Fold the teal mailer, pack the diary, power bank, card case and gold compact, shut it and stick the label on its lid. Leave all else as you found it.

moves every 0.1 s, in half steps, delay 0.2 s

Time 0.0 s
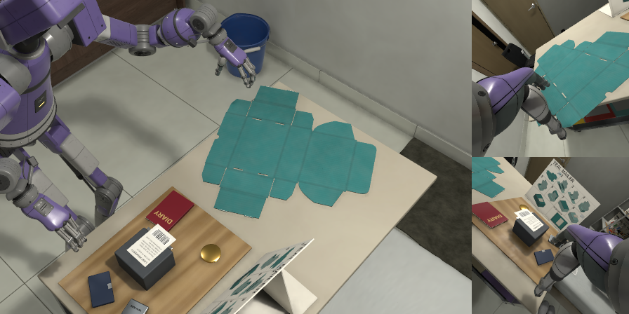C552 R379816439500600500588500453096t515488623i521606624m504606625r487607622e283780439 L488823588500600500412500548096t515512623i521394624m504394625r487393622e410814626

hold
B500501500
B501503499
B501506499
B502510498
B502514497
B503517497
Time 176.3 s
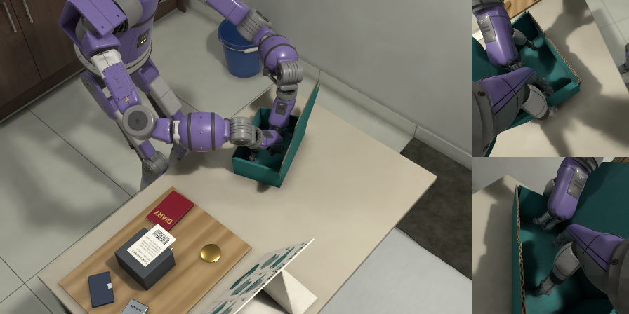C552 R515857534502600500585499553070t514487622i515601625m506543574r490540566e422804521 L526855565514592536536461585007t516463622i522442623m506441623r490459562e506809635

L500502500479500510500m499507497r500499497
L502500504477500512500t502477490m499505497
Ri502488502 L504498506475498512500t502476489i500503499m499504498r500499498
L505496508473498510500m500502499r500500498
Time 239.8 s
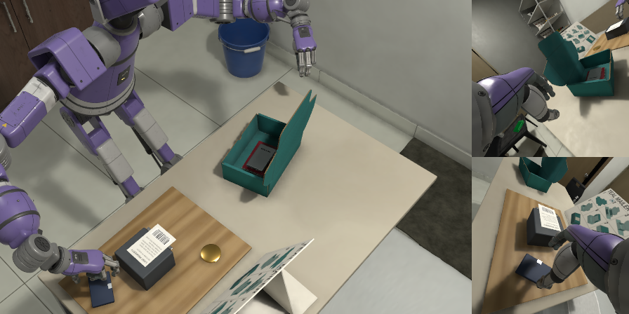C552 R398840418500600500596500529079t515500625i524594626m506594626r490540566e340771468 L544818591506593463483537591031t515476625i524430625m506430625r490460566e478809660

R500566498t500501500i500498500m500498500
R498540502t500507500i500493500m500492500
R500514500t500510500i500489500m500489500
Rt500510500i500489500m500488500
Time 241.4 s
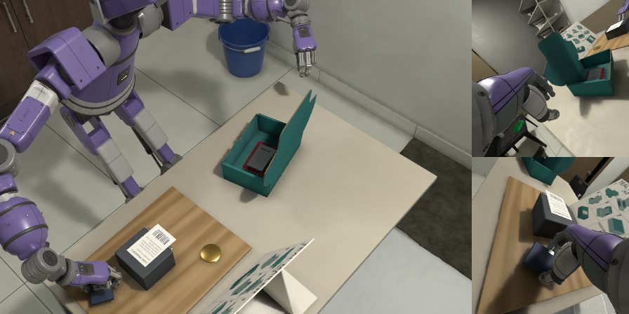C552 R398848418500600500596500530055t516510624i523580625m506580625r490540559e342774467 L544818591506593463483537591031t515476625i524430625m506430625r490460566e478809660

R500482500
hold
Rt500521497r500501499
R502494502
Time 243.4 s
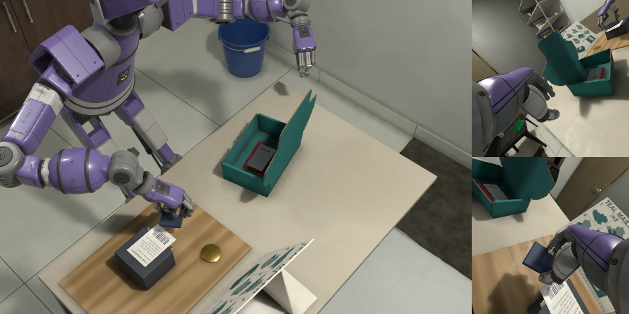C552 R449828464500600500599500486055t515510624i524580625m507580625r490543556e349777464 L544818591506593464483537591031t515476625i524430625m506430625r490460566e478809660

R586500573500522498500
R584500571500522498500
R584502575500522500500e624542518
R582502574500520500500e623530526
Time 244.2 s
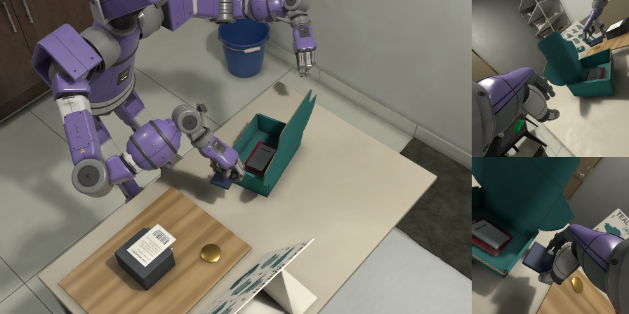C552 R485828497500600500590500456055t516510625i524580625m507580625r490543556e397798468 L544819591506593464483537591031t515476625i524430625m506430625r490460566e478809660

R567506587e587502559
R563506589500502498500e579498562
R557518582e565504561
R546536571
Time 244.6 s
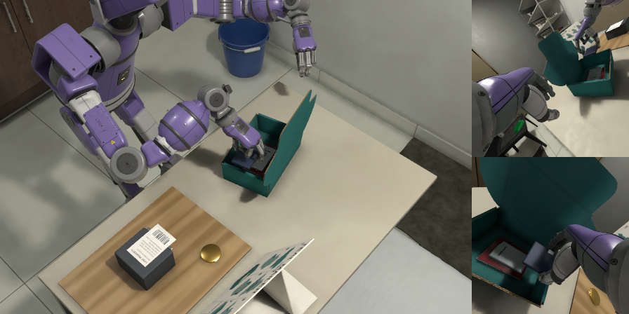C552 R501829516499600500588501452055t516510625i524580625m507580625r490543556e419801481 L544818591506593464483537591031t515476625i524430625m506430625r490460566e478809660

R532562552
R518580529
R507580513
R502564504
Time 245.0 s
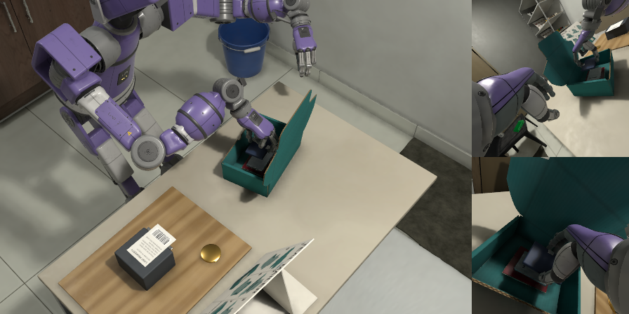C552 R510839529499600500587500451055t516510625i524580625m507580625r490543556e430804494 L544818591506593463483537591031t515476625i524430625m506430625r490460566e478809660

R500538502
hold
hold
hold
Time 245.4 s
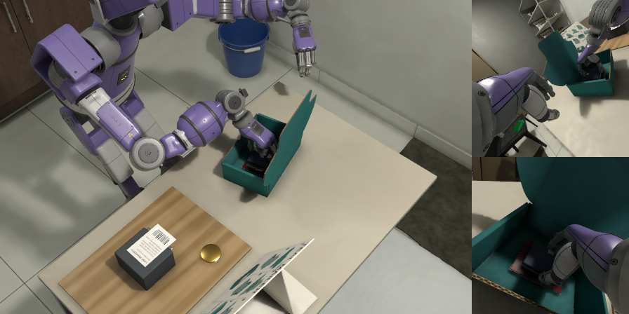C552 R510850530500600500587500451055t516510625i524580625m507580625r490543556e428809497 L544818591506593463483537591031t515476625i524430625m506430625r490460566e478809660

hold
Rt501516498i499492499m499492498e502494494
R498498498t500506500i500497500m500497500
Rt500499500i500501500m500501500
R500490498t500499500
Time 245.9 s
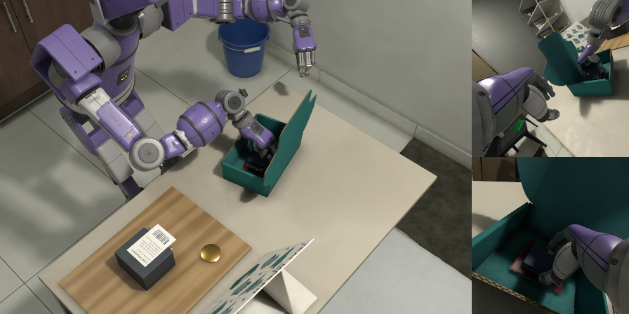C552 R510850530500600500587500451055t516510625i524580625m506580625r490543556e428809497 L544819591506593463483537591031t515476625i524430625m506430625r490460566e478809660

R500456496t500499500i500502500m500502500
R495418490
R480412476t500496500i500505500m500505500
R467424459t500491500i500510500m500510500r500498505e482470455
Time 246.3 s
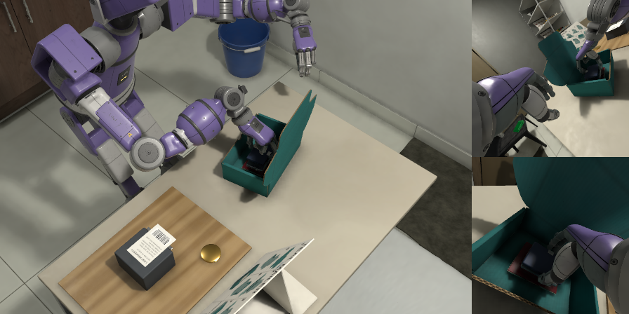C552 R510841529500600500587500451060t516508625i524582625m507582626r490543556e429806495 L544818591506593463483537591031t515476625i524430625m506430625r490460566e478809660

R451452438t500493500i500509500m500510500r500499505e459478441
R443476420r500499505
R439490411r500499505
R438494409500498502500r500499505
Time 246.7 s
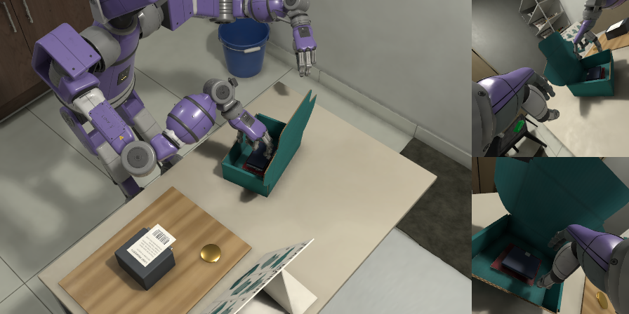C552 R500830517501600500587500451078t516500625i524592626m507593626r490542561e421802483 L544819591506593463483537591031t515476625i524430625m506430625r490460566e478809660

R444500408500496502500t500501500
R450502408500494500500e414482449
R456500405500494500500
R462496399500492500500
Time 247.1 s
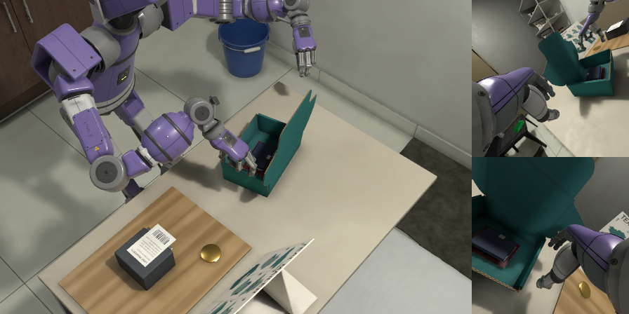C552 R489829499500600500588500453078t515500625i524592626m507593626r490541566e407801474 L544818591506593463483537591031t515476625i524430625m506430625r490460566e478809660

R469498396500490500500
R474498400500488500500
R471502396500490500500
R470508400500490500500
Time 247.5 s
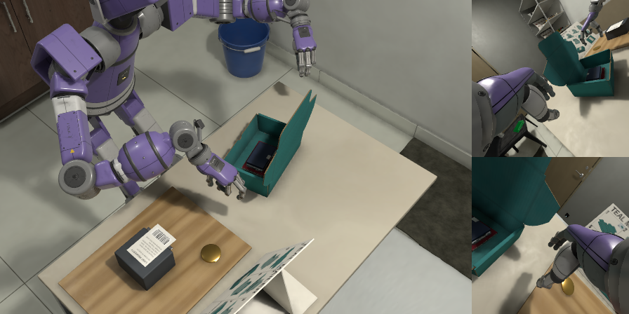C552 R481828475500600500592500461077t516501625i524592626m507593626r490541566e387795464 L544818591506593463483537591031t515476625i524430625m506430625r490460566e478809660

R470516408500492500500
R473524416500494500500e463484493
R473536420
R476538430498498500500
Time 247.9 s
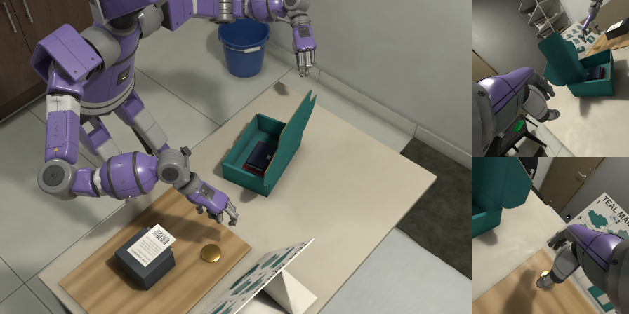C552 R475831457500600500594500466077t516501625i524592626m507593626r490541566e379792463 L544818591506593463483537591031t515476625i524430625m506430625r490460566e478809660

R484526457
R495510486
hold
hold
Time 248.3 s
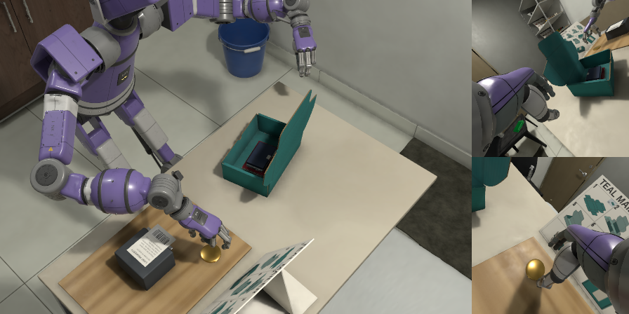C552 R471837445500600500595500468077t515501625i524592626m507593626r490541566e374791462 L544818591506593463483537591031t515476625i524430625m506430625r490460566e478809660

R500500500
hold
R500508500500500498500t499502500i500499500m500498500
R502544500500500494500t500505500i499498500
R504582500497500490500t500501500
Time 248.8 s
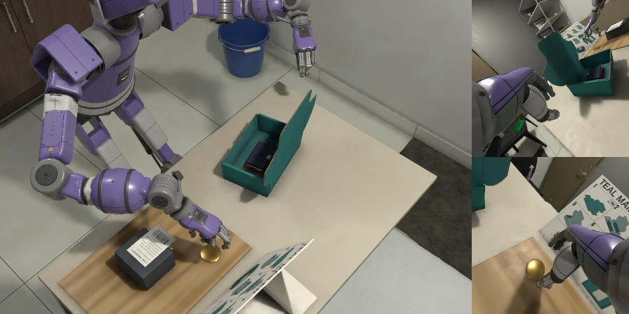C552 R471837445500600499595500468077t515501625i524592626m507593626r490541566e374791462 L544818591506593463483537591031t515476625i524430625m506430625r490460566e478809660

R502588504497500492500t500506500i500497500m500497499
R500570504t500502500m500498500
R500538502t500507500i500493500m500493500
R500516500t500510500i500488500m500488500
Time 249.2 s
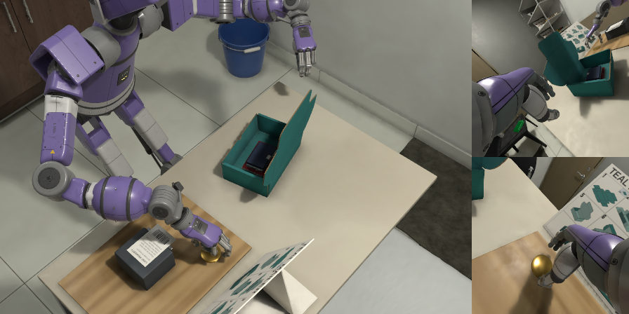C552 R472852445505600498594495468069t515506625i524589625m506590625r490541566e373798465 L544818591506593463483537591031t515476625i524430625m506430625r490460566e478809660

Rt500511500i500488500m500488500
Rt500511500i500488500m500488500
Rt500511500i500488500m500488500
Rt500501500i500498500m500500499
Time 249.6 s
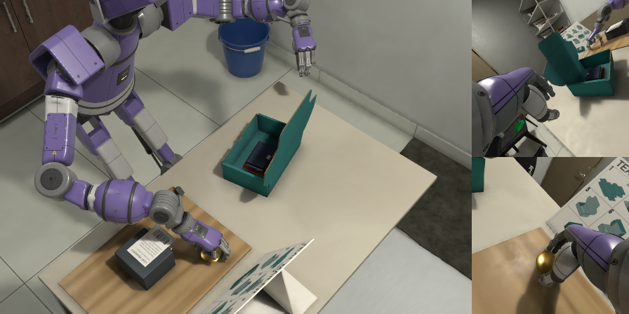C552 R472855445505600498594495467055t515507625i524577626m506578625r490541566e374798466 L544818591506593463483537591031t515476625i524430625m506430625r490460566e478809660

Rt501515499i499497499m500497498r500500499
Rt502529496i498492497m499492496r500500497
Rt502538493i498487496m499487496
Rt502536494i499486497r500500497
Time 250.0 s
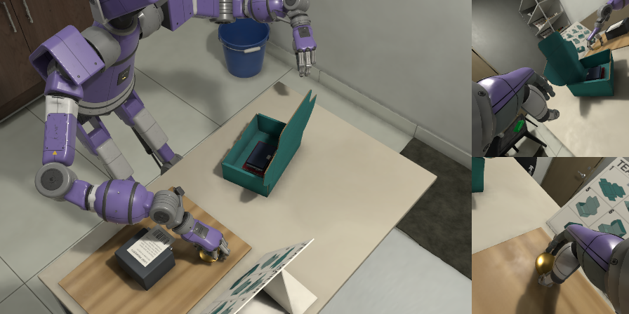C552 R472855445505600498594495467053t515506624i524573626m507575625r490541566e374798466 L544818591506593463483537591031t515476625i524430625m506430625r490460566e478809660

R500506500500500498500t502533494m500488498r500500497
R500502500t502532493m500486496
R502496500t502532493i499488497m500484495r500500497
R502482500t502533493i498487497m500483495
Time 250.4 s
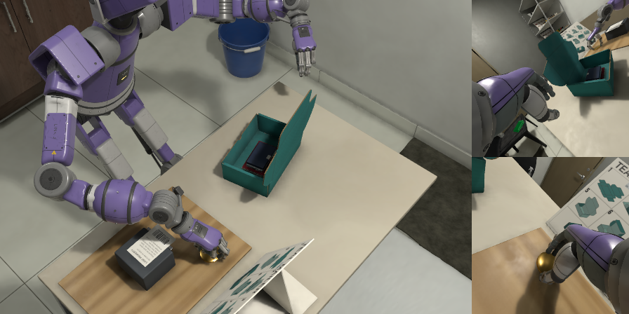C552 R472854445506600498594493468045t515512624i524570625m506574625r490541561e373798466 L544818591506593463483537591031t515476625i524430625m506430625r490460566e478809660

R502448500i498486496m500482494r500501497
R502422498
R502440498
R500480500t502531493i498485496m500481493r500501499
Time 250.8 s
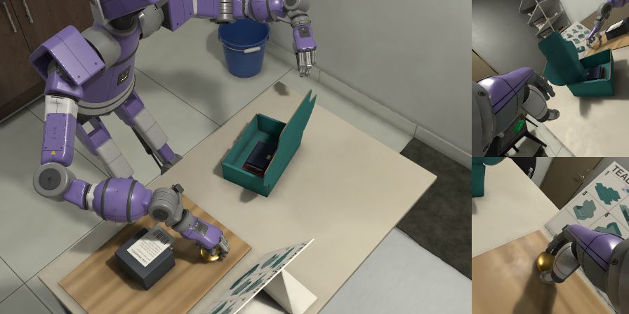C552 R472850445506600498594494468045t515513624i524571625m506575626r490541558e373797465 L544818591506593463483537591031t515476625i524430625m506430625r490460566e478809660

hold
hold
R501460510e499480492
R506424524e503468488
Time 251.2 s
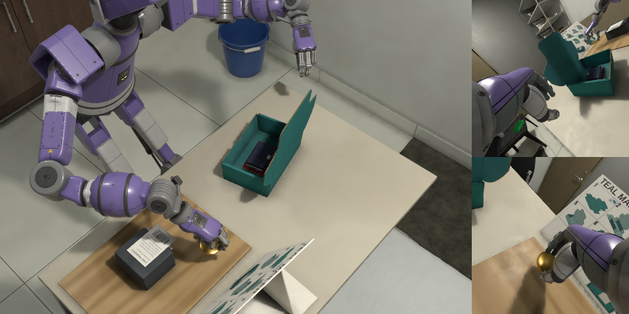C552 R473842445506600498594494468045t515513624i524571625m506575626r490542557e373794464 L544818591506593463483537591031t515476625i524430625m506430625r490460566e478809660

R514426547500500502500
R520458569
R527480586500500504500
R530494596
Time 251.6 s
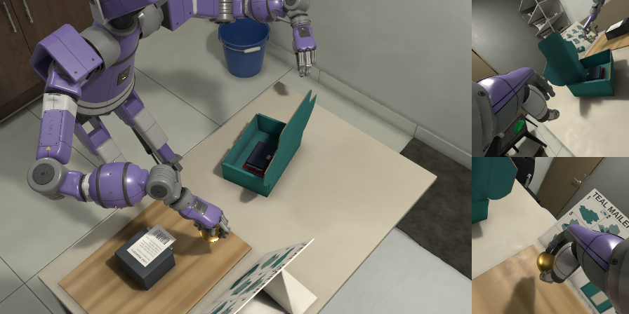C552 R474829453505600498594494468045t515513624i524571625m507575626r490542556e375790462 L544818591506593463483537591031t515476625i524430625m506430625r490460566e478809660

R534498602502500504500
R534496602502500504500t504531493m499481493r500501499
R537498603
R536500601500498504500e572516520
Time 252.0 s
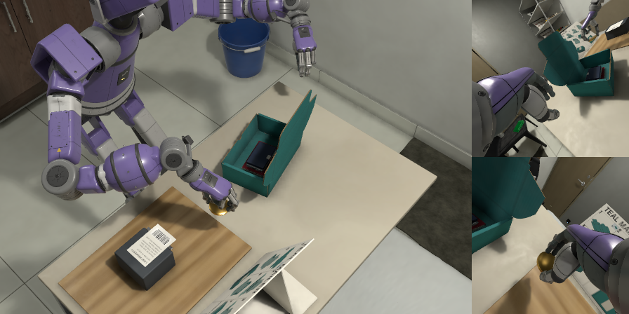C552 R480828471503600499594496467045t515513624i524571625m507575626r490542556e382793464 L544818591506593463483537591031t515476625i524430625m506430625r490460566e478809660

R538502599e576514526
R542502599502500502500e581514534
R548504594502500502500
R554506594
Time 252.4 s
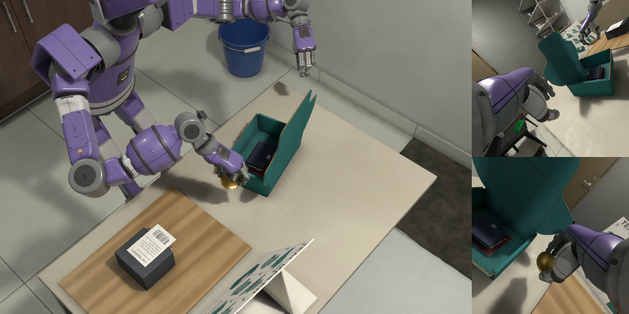C552 R488828493501600499595499468045t516513624i524571625m506575626r490543555e398798468 L544818591506593464483537591031t515476625i524430625m506430625r490460566e478809660

R558506594
R557506590
R555514588e573504560
R548526576t501531493e557504556
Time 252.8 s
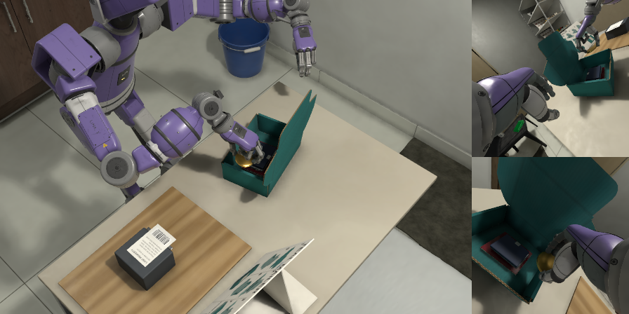C552 R499829513500600500595500468045t516513624i524571625m506575626r490543555e416801478 L544818591506593464483537591031t515476625i524430625m506430625r490460566e478809660

R534552553e532518546
R520574528e504530530
R507574511e491530517
R500558504
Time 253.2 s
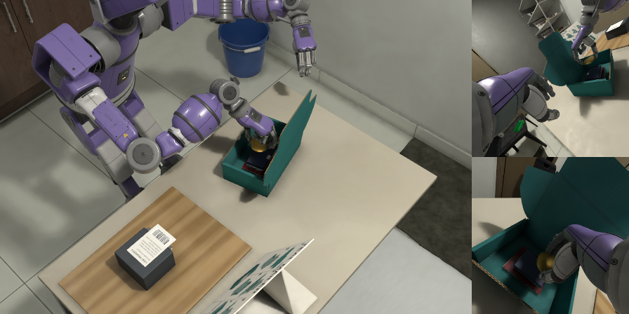C552 R510837529499600500595501468045t516513624i524571625m506575626r490543555e428804492 L544819591506593464483537591031t515476625i524430625m506430625r490460566e478809660

R498532500
hold
hold
hold
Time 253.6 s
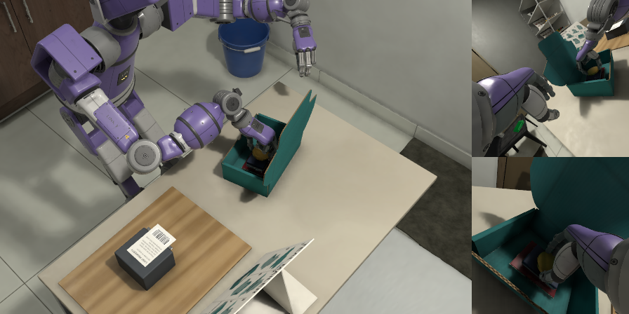C552 R510847531500600500595500468045t515513624i524571625m506575626r490543555e426807493 L544818591506593463483537591031t515476625i524430625m506430625r490460566e478809660

R500504498t501516498i499493498m500490497
R500502498t500501500i500501500m500500501
Rt500499500m500501500
R498496496t500499500i500502500m500502500
R496468494t500499500i500503500m500503500
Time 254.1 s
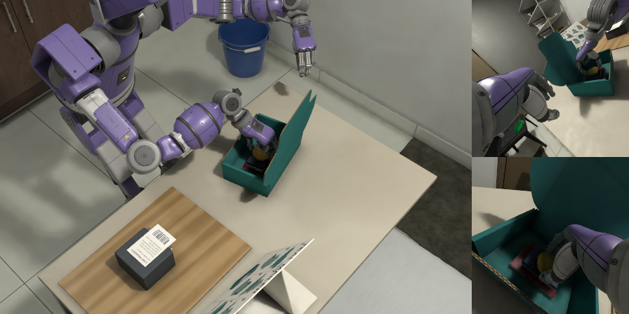C552 R510847531501600500595499468047t515511624i524571625m506575626r490543555e426808493 L544818591506593463483537591031t515476625i524430625m506430625r490460566e478809660

R493434491t500503500i500498500m500499499r500497511
R487416483500502500500t500502500i500496500m500499499
R480418478498506500500e502466474
R482420479498512496500t500502500i500499500r500500502e506464479
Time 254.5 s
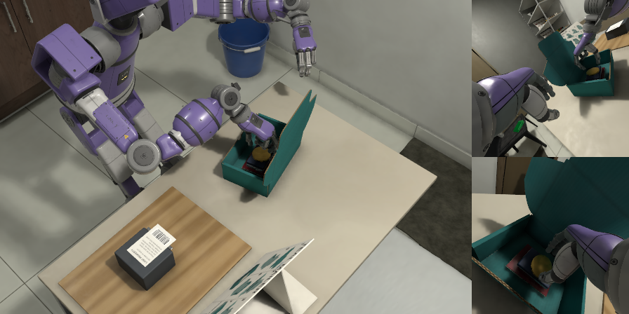C552 R509835528501600500594499467046t515512624i524571625m506576625r490540564e427804490 L544818591506593463483537591031t515476625i524430625m506430625r490460566e478809660

R489418485498516494500t500514498i499496499m500495499r500500499
R489416491498520494500t499503500i500499500m501499500r500499500e522460494
R492420495496520494500t500505501i500498501m501496501r500500501e525446490
R496450496498512496500t500503501m500497501r500500501e517456493
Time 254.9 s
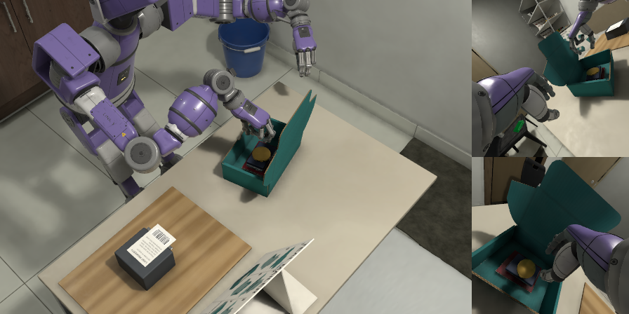C552 R506817525504600498590495457035t515521624i523567625m506573624r490540566e429796487 L544819591506593463483537591031t515476625i524430625m506430625r490460566e478809660

R498484498i500499500m500496500
R500498498500502500500t500506500m500496500
Rt501513497i499494498m500494498r500500498
Rt500502500i500501500m500498500r500500499
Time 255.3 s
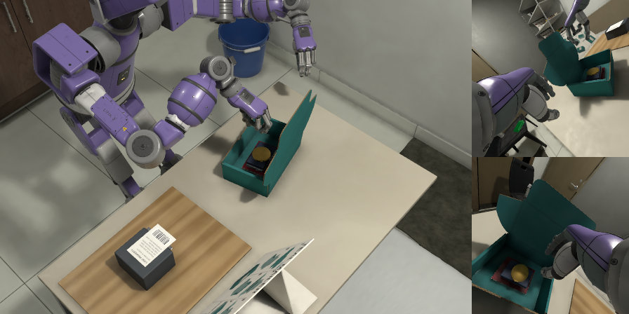C552 R505811524506600497587493452030t515523625i524566625m506570625r490540567e431790486 L544818591506593463483537591031t515476625i524430625m506430625r490460566e478809660

R500498500t499499500 L500498500
R498486502t499496501i501503501r500500501e499512516 L500486500e500490500
R498466502498500498500e497516534 L500466500498500498500e500472498
R500450502e494506545 L502450500e500458498
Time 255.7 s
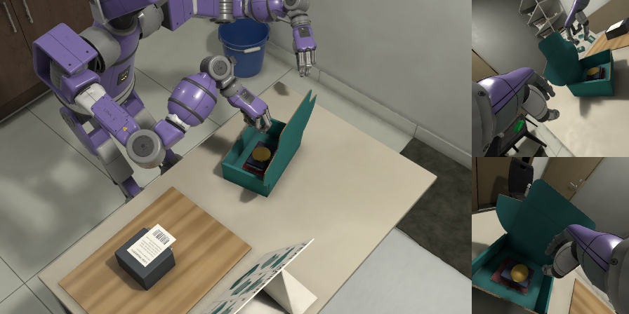C552 R505809524506600497587493451025t515527624i524567625m506567625r490540566e431791487 L544817591506593463482537591031t515476625i524430625m506430625r490460566e478808660

R500444500e494496547 L500444500e500452498
R500454500e492492547 L500452500e500454498
R500464500e488492545 L500462500e496456496
R500482500e478494548 L500480500e492460495
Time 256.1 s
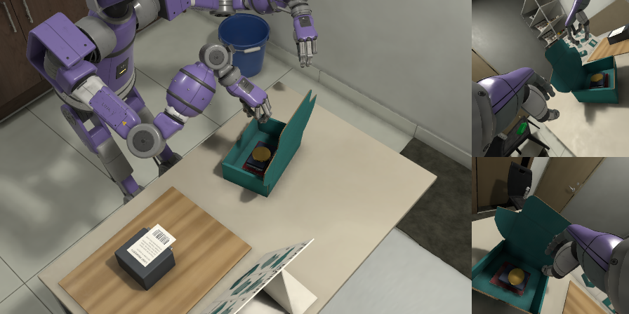C552 R505799524507600496587492452025t515527624i524567625m506567625r490540566e431791494 L544807591507592462483538591031t515476625i524430625m506430625r490460566e478801659

R500504500500500502500e483512539 L498502500502500502500e492480497
Re494514523
hold
hold
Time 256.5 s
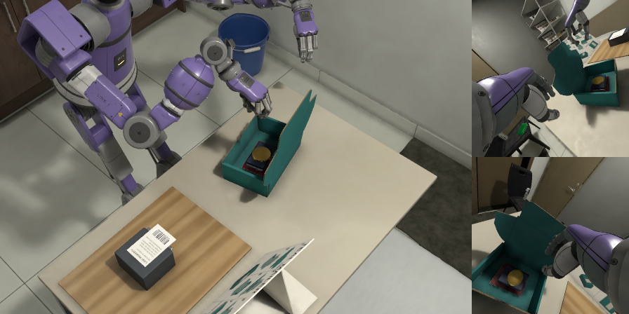C552 R505797524506600497587494452025t515527624i524567625m506567625r490540566e427792505 L544805591505593463482537591031t515476625i524430625m506430625r490460566e477794659

L500498500
R508488495e507486491
R530458477502500502500e524446472
R553430462e537404459
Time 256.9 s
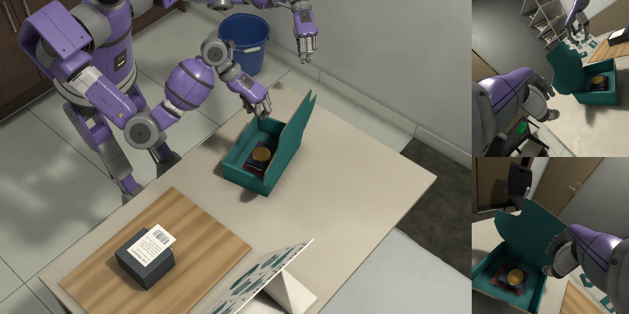C552 R505796524506600496587493452025t515527624i524567625m506567625r490540566e428791504 L544804591506593463483537591031t515476625i524430625m506430625r490460566e477794659

R565420459e537384463
R571428458502500502500e532390479
R576460454502500502500e530418504
R573490458502500502500e525446514
